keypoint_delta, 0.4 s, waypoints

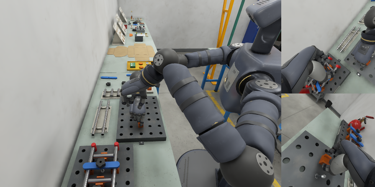R 8 577 579, 0 100 0, 7 0 -100, 14, tips 15 27 124, 15 67 125, 6 45 62, -10 43 56, -22 42 51. L -22 369 458, 0 100 0, 95 0 -30, 17, tips 15 -25 125, 15 -69 125, 7 -43 75, -10 -40 66, -22 -39 60. Base. Camera 1504, 1 57 82, 100 -1 0

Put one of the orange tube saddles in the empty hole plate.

R500505500501500485499500513t501514497i502486496m500500500r500499500l500500500 L500500500496500501505500499t500500500i500500500m500500500r500500501l500500500
